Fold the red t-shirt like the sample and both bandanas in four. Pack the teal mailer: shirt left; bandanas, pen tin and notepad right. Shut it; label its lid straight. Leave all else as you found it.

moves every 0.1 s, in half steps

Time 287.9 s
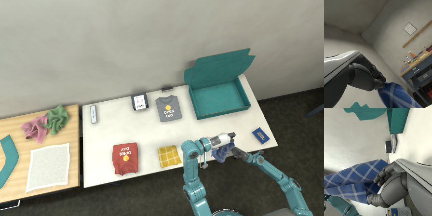C565 R595797309433432470436531570034t515522624i521571626m504571625e696845264 L574721312569567526437574477000t511461625i521454624m504450625e530765256

R497502499
hold
hold
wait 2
R491498499t500502500i500498500m500499500
R480498499t500503500
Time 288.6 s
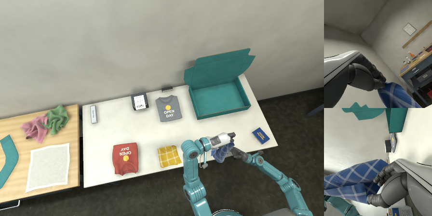C565 R594797309434431470436532570033t515522624i521571626m504571625e696845264 L574721312570567526437574477000t511461625i521454624m504450625e530764256

R470496501t501509499i500494499m500498500
R467492503t500502500i500498500m499500500
R468488502t501507499i500495499m500498500
R474484500t500497500i500502500
R482480499
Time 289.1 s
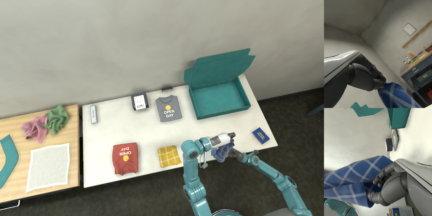C565 R586794309434431470435531570023t516529624i521565625m504569625e690843268 L574721312570567526437574477000t511461625i521454624m504450625e530764256

R489478500
R494472500
R496468500
R497470499
R499478498
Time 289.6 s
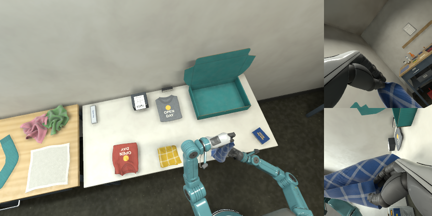C565 R584787309434431470436532570028t515525624i521568625m504568625e690837273 L574721312570567526437574477000t511461625i521454624m504450625e530764256

R500486500
hold
hold
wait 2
Rt500503500i500496500m500496500
R503500501t500504500
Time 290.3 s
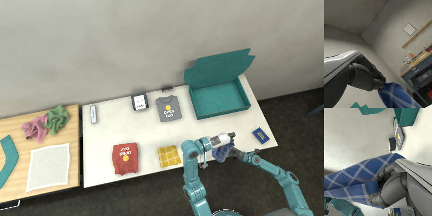C565 R584785309434431470436532570027t515525624i521568625m504568625e691836273 L574721312570567526437574477000t511461625i521454624m504450625e530764256

R503500503i500496500m500496500
R503500503t500503500i500496500m500495500
R503500501t500503500i500496500
R504500500t500503500i500496500m500495500
R504498500t500503500i500496500m500495500
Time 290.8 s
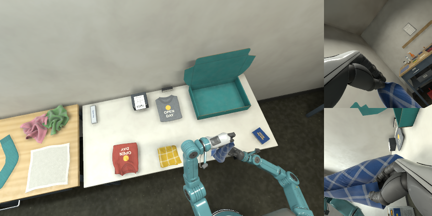C565 R585785310434431470436532570015t516531624i521561625m504561625e691836273 L574721312570567526437574477000t511461625i521454624m504450625e530764256

R503498503t500503500i500496500m500495500
R503500503t499503500i500496500m500495500
Rt499504500i500495500m500495500
R503500501i500495500m500495500
Rt500504500i500495500m500495500
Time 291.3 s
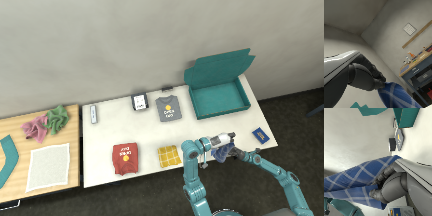C565 R586785310434431470436532570004t515535624i521555625m504553625e692836273 L574721312570567526437574477000t511461625i521454624m504450625e530764256

Rt500504500i500495500m500495500
Ri500495500m500495500
Rt500504500i500494499m500496500
Rt500505500
Rt500504499i500497499m500499499
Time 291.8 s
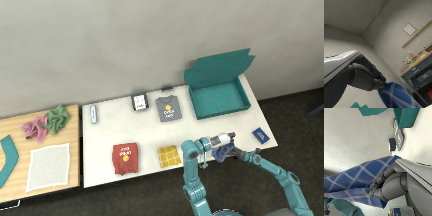C565 R586785310434431470436532570000t515537625i521551626m504548626e692836273 L574721312570567526437574477000t511461625i521454624m504450625e530764256

Rt501507498i500494498m500497498
Rt501511497i499491497m500495498
Rt501512496i499490496m500495498
hold
hold
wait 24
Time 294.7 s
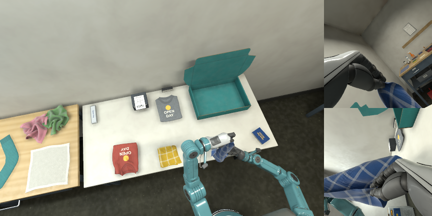C565 R586785310434431470436532570000t514538625i522549625m503547626e692836273 L574721312570567526437574477000t511461625i521454624m504450625e530764256

R503500501506502498500 L499504498500498500500
R507498501511504496500 L497508499
R512498504516506491500 L496512500499496498500
R517496504523506488500 L495514498499494498500
R519496505527508487500 L492518497501492497500
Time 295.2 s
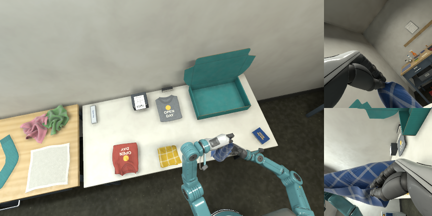C565 R588785311428441464441525577000t514538625i522549625m504547626e695833274 L573724312569566529439575475000t511461625i521454624m504450625e528769257

R519496505527508487500 L494518496502492499500
R521496504527508487500 L492518497500492500500
R521496504527508487500 L494518496499492498500
R521496504529508486500e527474502 L494520496501492497500
R521496504529508486500e527474502 L492520497502492499500
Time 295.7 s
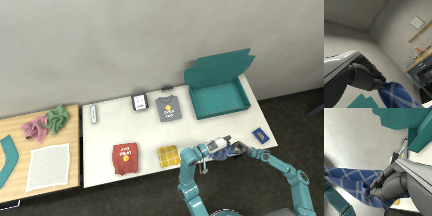C565 R594785312419461457450511586000t514538625i522549625m504547626e701827275 L571729311567565535442576470000t512461625i521454624m504450625e523779258

R523494504527508487500 L494518496502494499500
R523494504527508487500 L495518498500494500500
R523494504527508487500 L493518499500492500500
R523494504527506487500 L494518496499492498500
R524492505527506487500 L494518496501492497500
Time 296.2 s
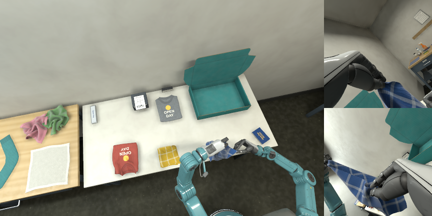C565 R600784313412483456456495590000t514538625i522549625m504547626e708822275 L569734310565565540445576467000t512461625i521454624m504450625e519786257

R526490505529508486500 L492518497502492499500
R525488503529508486500 L492518497502494499500
R525488503527508487500 L494518496500494500500
R526486505527508487500 L494518496499492498500
R525486503527508487500 L494518496501492497500
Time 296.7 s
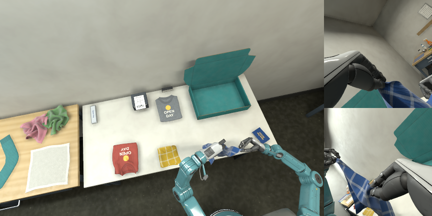C565 R606781314408505461461476589000t514538625i522549625m504547626e714816274 L567739309563563545448577464000t512461625i521454624m504450625e516792256

R522484502527508487500 L494518496502492499500
R519484503529508486500 L494520496500492500500
R519484503529508486500 L494518496500492500500
R518482501527508487500e517472495 L495518498499494498500
R518480501527508487500e517470495 L493518499502492499500
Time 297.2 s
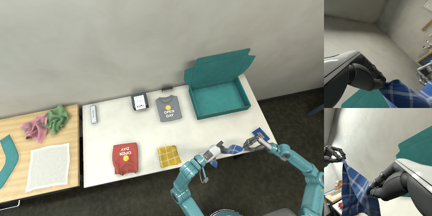C565 R612778315407525472464458583000t514538625i522549625m504547626e718809272 L566743309560563550451578461000t512461625i521454624m504450625e513798254

R518480501527508487500e516472496 L492518497502492499500e483520485
R516480502527508487500 L494518496500492500500
R516478502527508487500 L494518496499492498500
R515478500529508486500 L495518498501492497500
R513478499529508486500 L495520498502494499500
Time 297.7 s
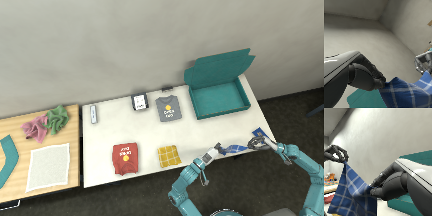C565 R616773316410542488463442573000t514538625i522549625m504547626e722803271 L564748308557561555456579458000t512461625i521454624m504450625e510804250

R509478501527508487500 L492520497500494500500
R506480500527508487500 L492518497500492500500
R506482498527508487500 L494518496500492500500
R504482499527508487500 L494518496502492499500
R504482499527508487500 L494518496501492497500
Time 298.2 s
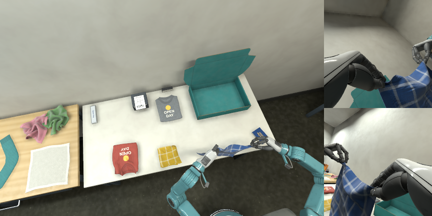C565 R618768317416553507461430560000t514538625i522549625m504547626e723797271 L562753307553560560459580455000t512461625i521454624m504450625e507809247

R501484497529508486500 L493518499501492497500
R501484497529508486500 L495518498500492500500
R502484499527508487500 L494518496500492500500
R501486497527508487500 L494518496500492500500
R501486497527508487500 L495518498502492499500
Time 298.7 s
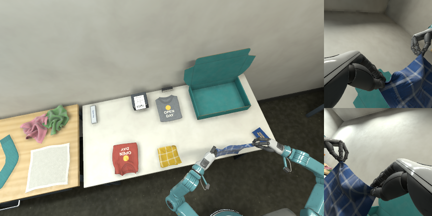C565 R618764317424559528455422543000t514538625i522549625m504547626e723794271 L560758306549560564463580453000t512461625i521454624m504450625e505813244

R499486498527508487500e502482499 L495518498501492497500
R499488496525506488500 L495518498499494498500
R499490498520506490500 L495514498500494500500
R500492500515504494500 L497508497
R499496498507502497500 L497504499500498500500
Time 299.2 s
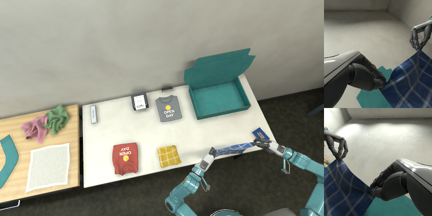C565 R619762317431559542450419531000t514538625i522549625m504547626e723791271 L559762306546559566466581452000t512461625i521454624m504450625e504817242

hold
hold
hold
hold
hold
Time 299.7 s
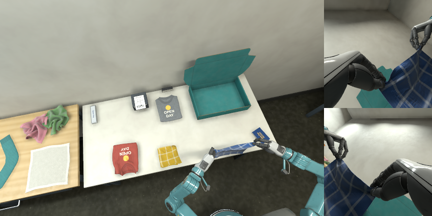C565 R619762317431559542450419531000t514538625i522549625m504547626e723790271 L559762306546559566466581452000t512461625i521454624m504450625e504817241

hold
hold
hold
hold
hold
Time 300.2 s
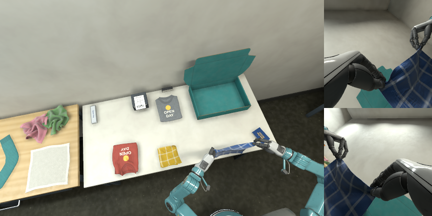C565 R619762317431559542450419531000t514538625i522549625m504547626e723790271 L559762306546559566466581452000t512461625i521454624m504450625e504817241

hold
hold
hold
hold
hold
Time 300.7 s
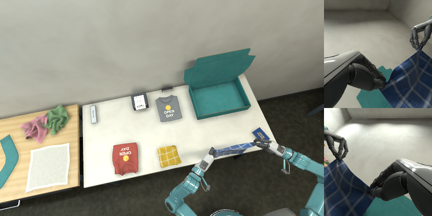C565 R619762317431559542450419531000t514538625i522549625m504547626e723790271 L559762306546559566466581452000t512461625i521454624m504450625e504817241

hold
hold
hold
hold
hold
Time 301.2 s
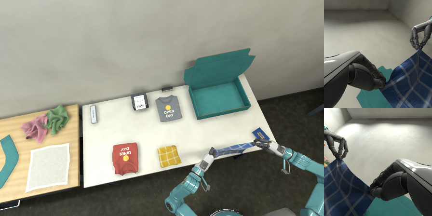C565 R619762317431559542450419531000t514538625i522549625m504547626e723790271 L559762306546559566466581452000t512461625i521454624m504450625e504817241

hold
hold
R503504490 L502504488500498500500
R506508478500502500500 L504510477
R509516468500506500500 L503516469500496500500
R508524467500506500500 L502522467500494500500
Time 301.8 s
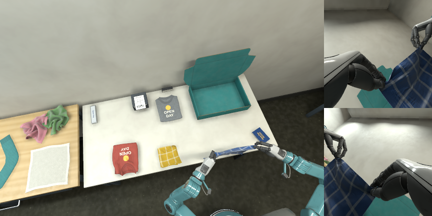C565 R620764312432559544451419532000t514538625i522549625m504547626e725791269 L559764301544559568468581451000t512461625i521454624m504450625e503819239

R505530476500506500500 L503530475500494500500
R504536488 L501536487500496500500
R500542500 L500542500
R499544509 L497544510
R497536519499500498500 L497536519498500501500
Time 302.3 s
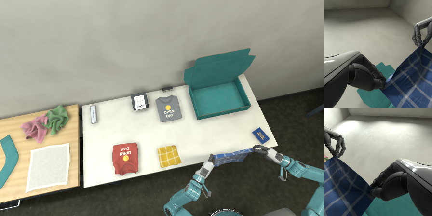C565 R620774311433559546452419533000t514538625i522549625m504547626e728797266 L559774300543559569469581450000t512461625i521454624m504450625e502827233

R493526526499500496500 L496524527
R493516537 L493516537496500501500
R493512546499500498500 L493514546
R492512549497502499500 L492512549
R490512549499502496500e483494516 L492512549499498503500
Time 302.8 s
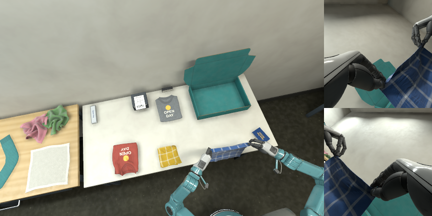C565 R618779322435561545450421535000t514538625i522549625m504547626e725798269 L557779311542561567468579448000t512461625i521454624m504450625e504829234

R491516547499500496500 L491514547497498503500
R494516543 L492518544
R493522542 L493522542498500501500
R492524540499500498500 L492524540498500501500
R493524537 L493524537498500501500
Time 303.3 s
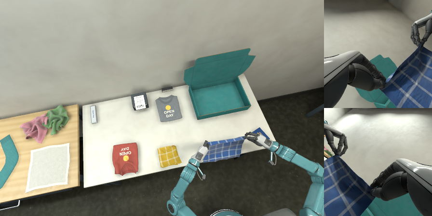C565 R616784333436563544448422535000t514538625i522549625m504547626e720798273 L555784322541563566467578447000t512461625i521454624m504450625e507828237

R493524537497500499500 L493526537
R494528539 L493526537498500501500
R493528537499502498500 L493528535
R493528537 L493526535
R493528535499500498500 L493528537498498501500
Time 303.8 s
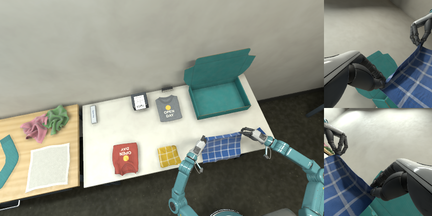C565 R614791343437564544447423537000t514538625i522549625m504547626e716799276 L553791332541564565466577446000t512461625i521454624m504450625e510829239

R495528535 L493528537
R495528535 L495530535
R495530535e485502510 L494532533
R495532535e483504511 L494532533
R495532535 L494530533
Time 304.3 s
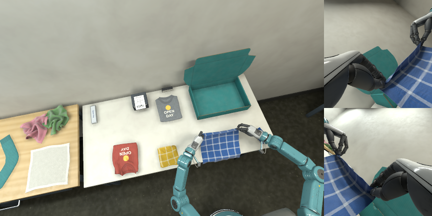C565 R613799353437565543447424537000t514538625i522549625m504547626e711800279 L552800341540564565467576445000t512461625i521454624m504450625e513830242

R496532534 L494530533
R496532532 L494534533
R496532532 L493534531
R495532530 L494532528
R494532528 L496530527
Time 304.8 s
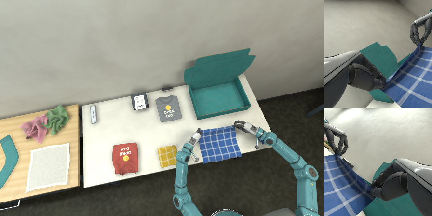C565 R611808361437565543447424537000t514538625i522549625m504547626e704808281 L550808350540564565467577445000t512461625i521454624m504450625e517831244

R496526521 L496524523
R498518516 L498518516
R499510509 L497508508
hold
hold
hold
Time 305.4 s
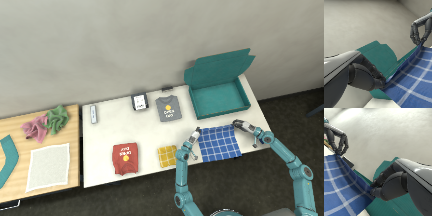C565 R611811364437564543447424537000t514538625i522549625m504547626e700812282 L550811353540564565467577445000t512461625i521454624m504450625e519831246

hold
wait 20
R501498497 L501500497
R501496493501500502500 L501498491502500499500
R503494486 L502494484
R505492474503500503500 L503492475504500499500
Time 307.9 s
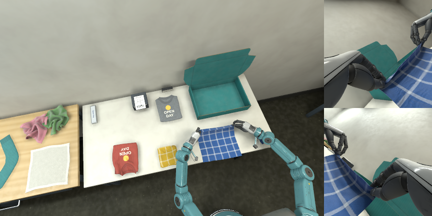C565 R611811362437564544448423537000t514539625i522549625m504547626e702812281 L550811351540564566467577446000t512461625i521454624m504450625e518832244

R507488465504500505500 L504492468506500498500
R508492460504500505500e541480484 L505492464505500496500
R510494459504500505500 L506494461505502496500
R509496458502500506500e538480482 L505496459506502498500
R506500457502498506500e531508481 L506500461505500496500
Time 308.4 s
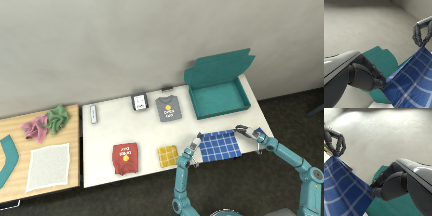C565 R613809352434559546451420534000t514539625i522549625m504547626e712807277 L551809341542559569469581450000t512461625i521454624m504450625e515837237

R505504455503498507500e521542477 L506504461507500495500
R506508457505500507500 L508508460507500495500
R508510456505500507500 L507510458507500495500
R509512458505500507500 L508512460507500495500
R508514460505500507500 L506514461507502495500
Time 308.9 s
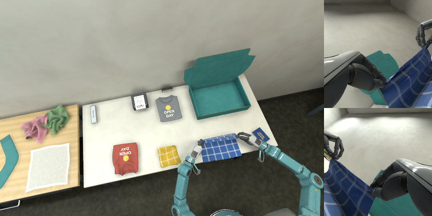C565 R615810341431553548456415530000t514539625i522549625m504547626e716821269 L553810330544553572473585455000t512461625i521454624m504450625e514845227

R506516461505500507500 L507516463507502497500
R506516461506500509500 L507518463507500497500
R508518462506500509500 L507518465509500494500e511530459
R508522462506500509500 L507522465509500494500
R507526463505498507500 L506526467507500495500
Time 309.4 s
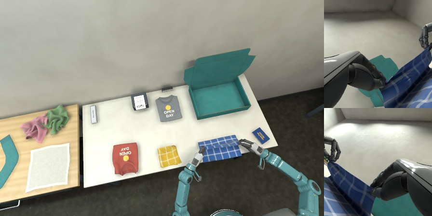C565 R617815330427546551462411526000t514538625i522548625m504547626e718834260 L555815321546546576476589461000t512461625i521454624m504450625e515852216

R505528464505498507500 L506526467507500495500
R505528465506500509500 L506528467509500494500
R506528467506500509500 L504530468507500495500
R505530470505500507500 L505530470507500495500
R505530470504500505500 L506530472507502497500
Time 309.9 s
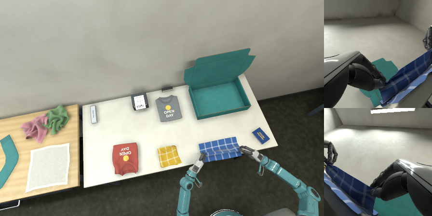C565 R619822321424538553468408522000t514538625i522548625m504547626e719841250 L556822312548539579480592467000t512461625i521454624m504450625e519858204

R505530474502500506500 L505528474507502497500
R503524481502500506500 L504524479505500496500
R503518486 L503518486
R501510491503500501500 L501510493502500499500
hold
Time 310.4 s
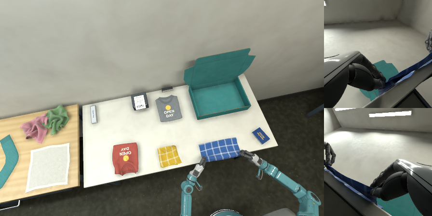C565 R620827316423534554472406519000t514538625i522548625m504547626e720845244 L557827307549534580482594471000t512461625i521454624m504450625e525862198

hold
hold
hold
L501498502t504486496
L501496502t504493498i500498501m500498500
L501496502t503505499i500486502m500488500
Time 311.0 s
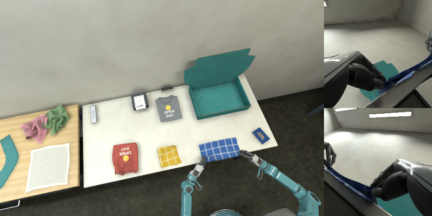C565 R620827316423534554472406519000t514538625i522548625m504547626e720845244 L557827308549534580482594471000t512461625i521453624m504450625e525862198

L501494502t503514499i500480501m500482501
L501494504t503516499i499480500m500485500
L501494504m500490500
L499494503i500494500
L499494503t500502500
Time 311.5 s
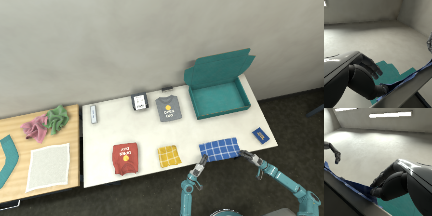C565 R620827316423534554472406519000t514538625i522548625m504547626e720845244 L557826308549534580482594471030t515476624i521431626m504431625e524861200

L501496502
L500496500
L489498494t500499500
L477498486
L466498479
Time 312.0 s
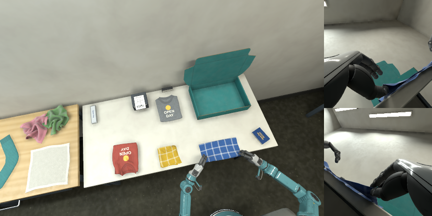C565 R620827316423534554472406519000t514538625i522548625m504547626e720845244 L555825307549534580482594471030t515476624i521431626m504431625e523861198

L462496474
L465488477
L474482484
L486488493
hold
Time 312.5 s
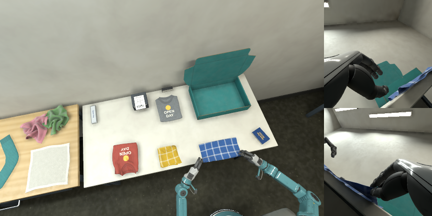C565 R620827316423534554472406519000t514539625i522548625m504547626e720845244 L548822302549534580482594471030t515475624i521431626m504431625e519860194

L500498500
hold
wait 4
L500492500494500502500
L502480499490498506500
L506468498484496509500
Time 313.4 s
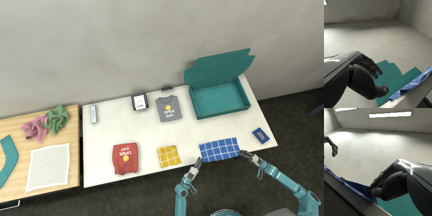C565 R620827316423534554472406519000t514539625i522548625m504547626e720845244 L548820302548538579480592468030t515475624i521431626m504431625e514856194

L510460498479494513500
L514458498477494513500
L516462502477494512500
L517474506475492512500
L521480509475492512500
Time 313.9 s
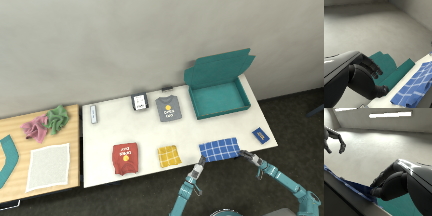C565 R620827316423534554472406519000t514539625i522548625m504547626e720845244 L551812302538559571472581448030t515475624i521431626m504431625e503846203

L528484517474494510500
L535486527474494510500
L542488535475494512500
L548488539475494512500
L554490543475494512500
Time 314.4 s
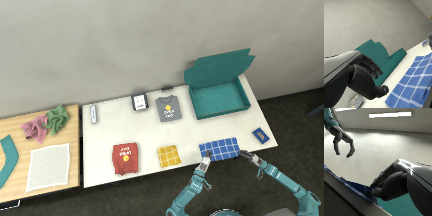C565 R620827316423534554472406519000t514539625i522548625m504547626e720845244 L560809309527578557468563429030t515475624i521431626m504431625e506838227

L555492545475494512500
L557494546475494512500
L559494545475494512500
L564498545476494510500
L568502546477492507500
